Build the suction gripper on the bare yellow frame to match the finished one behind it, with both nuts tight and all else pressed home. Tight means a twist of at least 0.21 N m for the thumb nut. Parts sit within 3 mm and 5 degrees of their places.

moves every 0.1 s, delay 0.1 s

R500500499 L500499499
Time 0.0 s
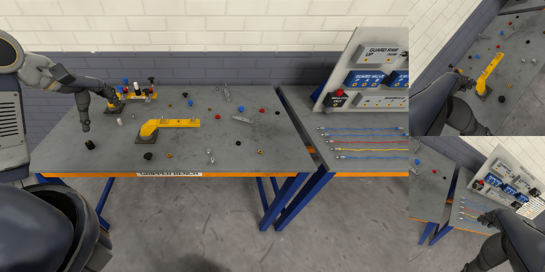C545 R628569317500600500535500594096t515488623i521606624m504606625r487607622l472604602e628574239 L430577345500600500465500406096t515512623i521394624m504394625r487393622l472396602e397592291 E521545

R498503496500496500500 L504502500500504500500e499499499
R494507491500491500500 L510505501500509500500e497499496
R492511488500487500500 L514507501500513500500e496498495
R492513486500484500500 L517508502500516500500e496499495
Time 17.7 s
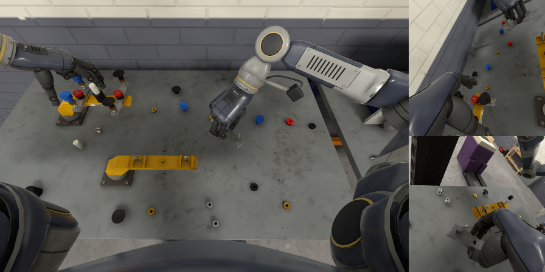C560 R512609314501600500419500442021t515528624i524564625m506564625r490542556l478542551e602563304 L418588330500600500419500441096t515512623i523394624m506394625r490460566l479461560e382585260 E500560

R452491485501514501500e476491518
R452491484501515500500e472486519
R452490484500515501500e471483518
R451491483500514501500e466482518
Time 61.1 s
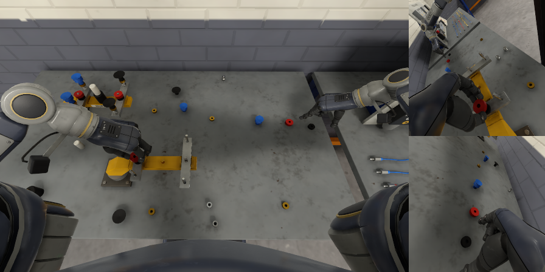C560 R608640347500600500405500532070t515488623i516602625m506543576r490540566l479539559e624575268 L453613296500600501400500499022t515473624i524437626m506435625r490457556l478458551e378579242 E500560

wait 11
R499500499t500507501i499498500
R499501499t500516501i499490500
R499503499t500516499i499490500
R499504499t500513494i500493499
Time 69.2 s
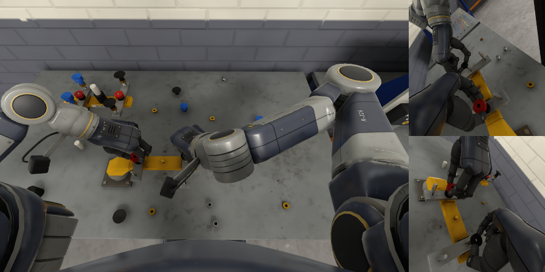C560 R489615298498600504435496575011t518529607i518563608m506545563r490543556l478541550e575571316 L453613296500600501400500499022t515473624i524437626m506435625r490457556l478458551e378579242 E500560

hold
R501500498
hold
R501500499
R501501499
R501502499
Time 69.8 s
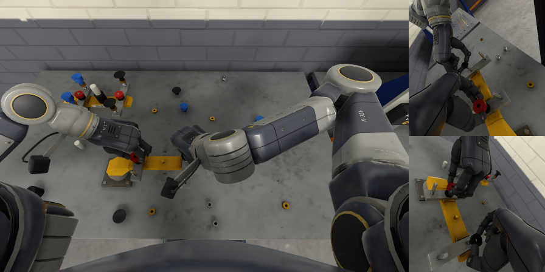C560 R489615298498600504434496575011t518529607i518563608m506545563r490543556l478541550e575571316 L453613296500600501400500499022t515473624i524437626m506435625r490457556l478458551e378579242 E500560

R500503498
R500503499
R501502499
R501501499
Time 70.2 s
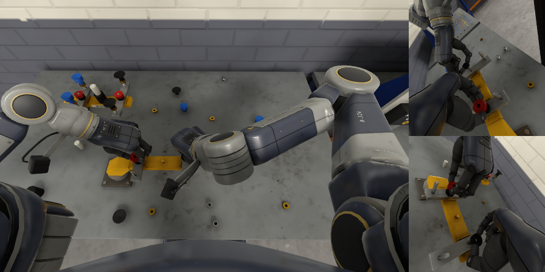C560 R489616298498600504435496575011t518529607i518563608m506545563r490543556l478541550e575572316 L453613296500600501400500499022t515473624i524437626m506435625r490457556l478458551e378579242 E500560

R501501499
R501501499
R501502499
hold
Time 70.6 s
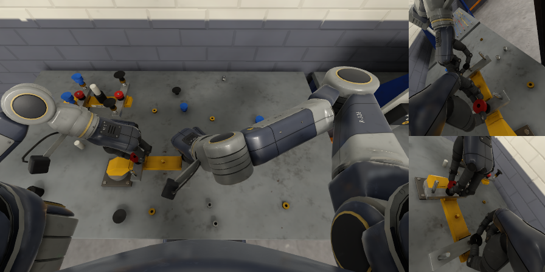C560 R489617298498600504434496575011t518529607i518563608m506545563r490543556l478541550e575572316 L453613296500600501400500499022t515473624i524437626m506435625r490457556l478458551e378579242 E500560

R501502499
R501503499
hold
R501501499
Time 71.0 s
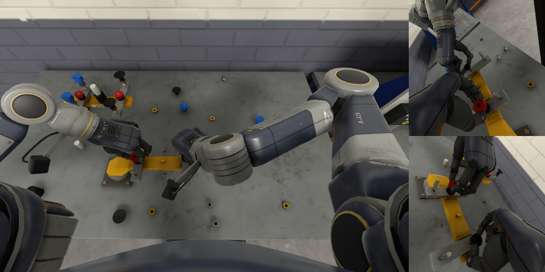C560 R489618298498600504434496575011t518529606i518563608m506545563r490543556l478541550e575573316 L453613296500600501400500499022t515473624i524437626m506435625r490457556l478458551e378579242 E500560

hold
hold
hold
R501504498
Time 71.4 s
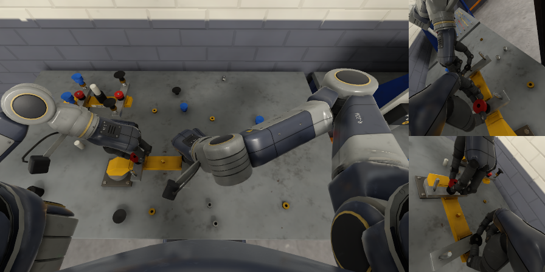C560 R489619298498600504434496575011t518529606i518563608m506545563r490543556l478541550e575573316 L453613296500600501400500499022t515473624i524437626m506435625r490457556l478458551e378579242 E500560

R501508498
R501509499
R501507499t499501500i501495498
R501504499i500498499
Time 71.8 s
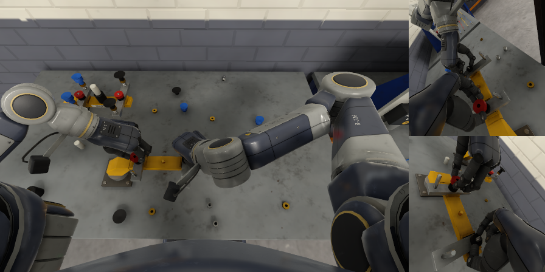C560 R489622298498600504434496575011t518529606i518563608m506545563r490543556l478541550e576574315 L453613296500600501400500499022t515473624i524437626m506435625r490457556l478458551e378579242 E500560

R501502499t500499500i500501500
Rt500498500i500502500e500498500
R501498499t500496501i500503500
R501486499t500495500i500504500
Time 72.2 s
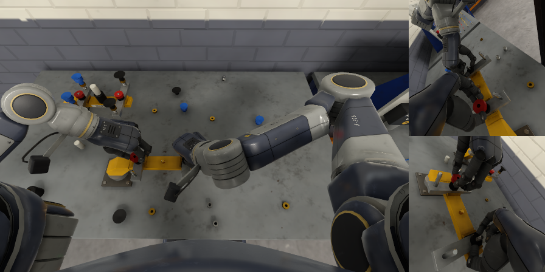C560 R489622298498600504435496575014t518526607i518565608m506545563r490543556l478541550e576574315 L453613296500600501400500499022t515473624i524437626m506435625r490457556l478458551e378579242 E500560

R503474500t499495500i499506500m500499505r500499504l500499501
R513471505500498500500t499497499m500498507l500498505e519482497
R524475510500495500500m500498508r500498507l500499504e541482487
R536489517499494500500m500500506r500499504l501499506e561491471
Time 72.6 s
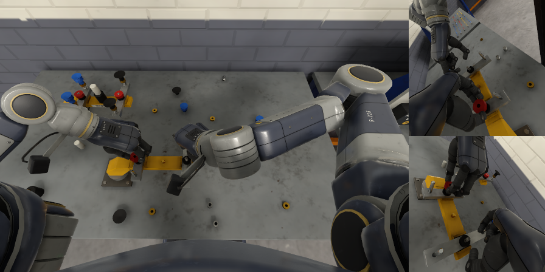C560 R494612300498600504432496573020t517522607i517571608m506543569r490541560l478540554e584568314 L454613296500600501400501499022t515473624i524437626m506435625r490457556l478458551e379579242 E500560

R544502522499493500500m500501504e572497455
R547509523500493500500m500501503r500500502l501499504e568499445
R547510522500493500500r500500502l500500502e559497440 Lt502492498i499506498
R546511523499493500500r500500502e545493442
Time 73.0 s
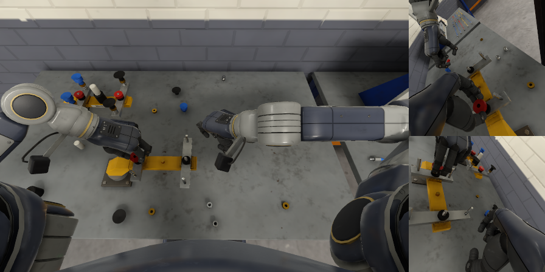C560 R513614310498600503425497566021t517522606i517571608m506544574r490541564l479539559e613567292 L453613296500600501400500499022t515473624i524437626m506435625r490457556l478458551e378579242 E500560

R546510524500493500500r500500502l500500501
R546510524500493499500
R546511524500493499500
R546511523500493500500
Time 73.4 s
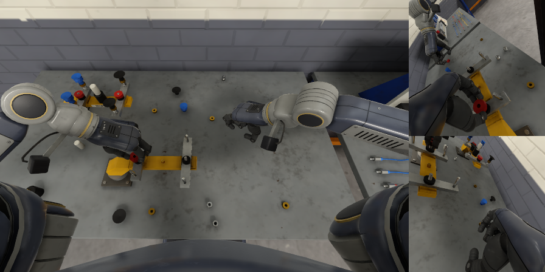C560 R533619322498600502418498558021t517522606i517571608m506544574r490541566l478539560e625564272 L453613296500600501400500499022t515473624i524437625m506435625r490457556l478458551e378579242 E500560

R546511523500493500500
R546510523500493499500
R546510523500493499500
R545510523500492499500e499511496
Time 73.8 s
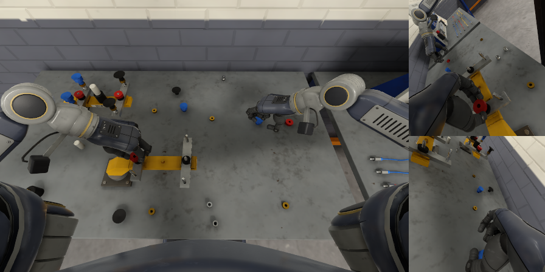C560 R552624333498600501413498550021t517522606i517571608m506544574r490541566l478539560e627569262 L453613296500600501400500499022t515473624i524437625m506435625r490457556l478458551e378579243 E500560

R546509523500492499500e498508502
R546509523500493499500e497508506
R545510522500493499500e496508510
R544511522500493499500
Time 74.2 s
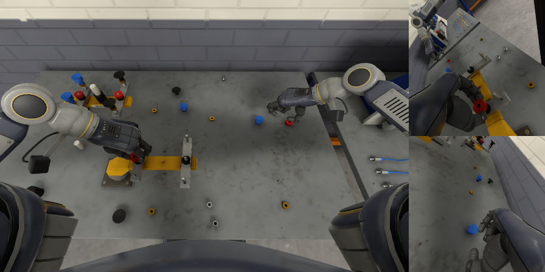C560 R572628343499600500408499540021t517522606i517571608m506544574r490541566l478539560e626573264 L453613296500600501400500499022t515473624i524437625m506435625r490457556l478458551e378579242 E500560

R540512520500493499500 Lt500491498
R528514514500495499500
R516514508500497499500
R507509503
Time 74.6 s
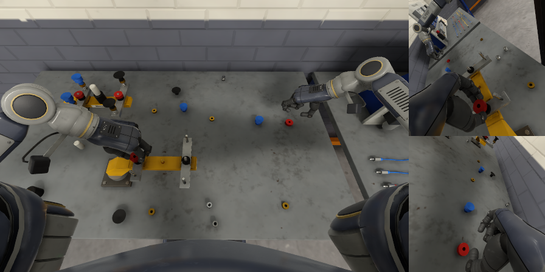C560 R585634350499600500405499533021t517522606i517571608m506544574r490541566l478539560e623576270 L453613296500600501400500499022t515473624i524437625m506435625r490457556l478458551e378579242 E500560

hold
hold
hold
hold
hold
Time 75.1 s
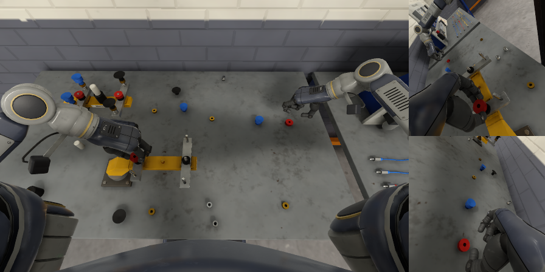C560 R586635350500600500405500532021t517522606i517571608m506544574r490541566l478539560e623577270 L453613296500600501400500499022t515473624i524437625m506435625r490457556l478458551e378579242 E500560

R499499499
hold
R499499499
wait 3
Rt501499503i500504505m499500504
Rt501490513i501514514m499502520
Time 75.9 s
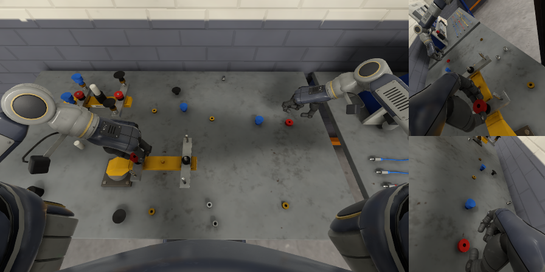C560 R585635350500600500405500532021t517522606i517572608m506544574r490541566l478539560e623577270 L453613296500600501400500499022t515473624i524437625m506435625r490457556l478458551e378579242 E500560

Rt501478517i501526516m498522542
Rt500471513i503528510m500555545
Rt500476504i505516503m501554529
Rt498487499i506505500m502541508
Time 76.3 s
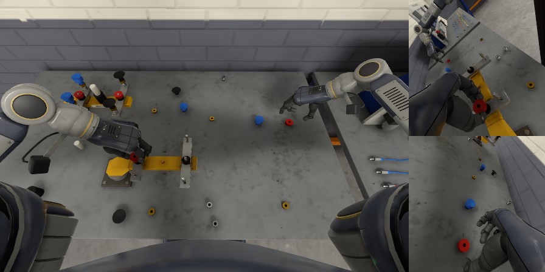C560 R585635350500600500405500532079t518496625i519602625m505578623r490541566l478539560e623577270 L453613296500600501400500499022t515473624i524437625m506435625r490457556l478458551e378579242 E500560

Rt498495499i504502500m501518500
hold
Rt499499500
hold
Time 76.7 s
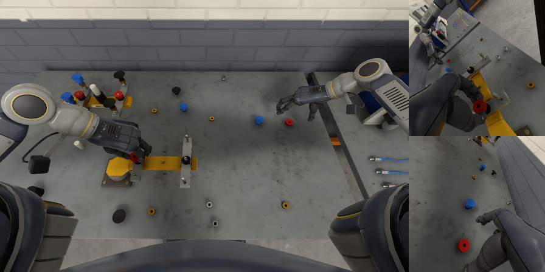C560 R585635350500600500405500532096t516488623i523603625m506606625r490541566l478539560e623577270 L453613296500600501400500499022t515473624i524437625m506435625r490457556l478458551e378579242 E500560

Rt500505501i500499500m500498500
R500500499t500512502i500490501m500490500
R500501499t500514501i500489500m500488500
R500503498t500512501m500489500
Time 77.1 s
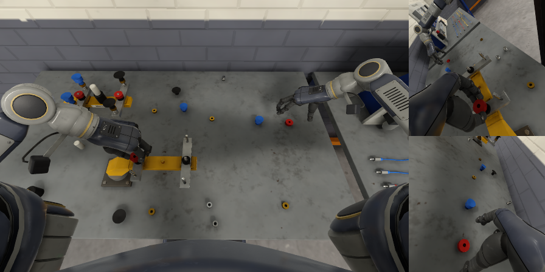C560 R585635350500600500405500532089t515494624i523597627m506600626r490541566l478539560e623577270 L453613296500600501400500499022t515473624i524437625m506435625r490457556l478458551e378579242 E500560

R500505498i500493499m500488500
R500506498i500489500m500488500e500500501
R500507499t500501498i500488500m500488500
R500507499t500506499i500489500m500490500
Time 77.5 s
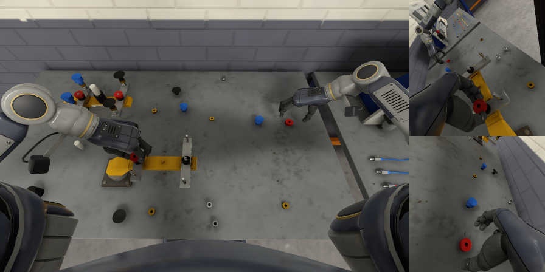C560 R585637350500600500405500532068t515504625i523587625m506587626r490541566l478539560e623577270 L453613296500600501400500499022t515473624i524437625m506435625r490457556l478458551e378579242 E500560

R500508499t500509500i500495500m500495500
R500509499t500510500i500497500m500496500
R500510499t500501500i500498500
R500510499t500499500i500499500
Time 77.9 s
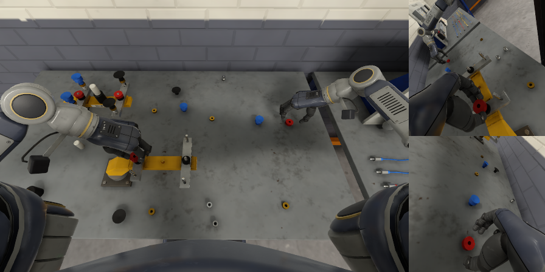C560 R586641350500600500405500532049t515514625i523577625m506577626r490541566l478539560e622580270 L453613296500600501400500499022t515473624i524437625m506435625r490457556l478458551e378579242 E500560

R500510499t499500500
R499508499t500506499i500498499m500497499l501500499
R500504499t500505500i500495500m500495500l501500500
R500501499t500512500i500488500m500488500
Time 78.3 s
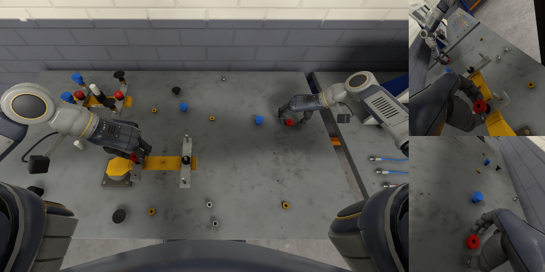C560 R585645350499600500405500532045t515515624i523575625m506575625r490541566l479539559e621582270 L453613296500600501400500499022t515473624i524437625m506435625r490457556l478458551e378579242 E500560

R500500499t500512500m500488500
R500500499t500512500i500489500m500489500
Rt500511500i500495500m500495500
Rt500502499i500498499m500499499
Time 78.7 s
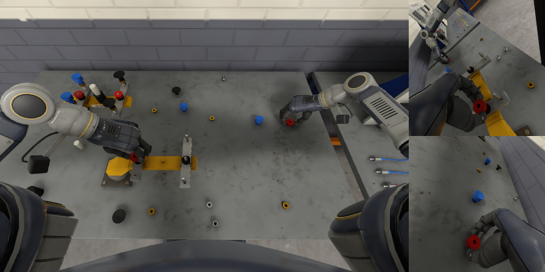C560 R586646350500600500405500532023t515525625i524564626m506563626r490541566l479539560e621582270 L453613296500600501400500499022t515473624i524437625m506435625r490457556l478458551e378579242 E500560

Rt501508497i499497498m500497497r500500498l500501498
R500498499t501513496i499494498m500494497r500500497l500500497
R500494499t501514496i499493498
R500488499i499492498m500493498r500500497l501500497e503490500
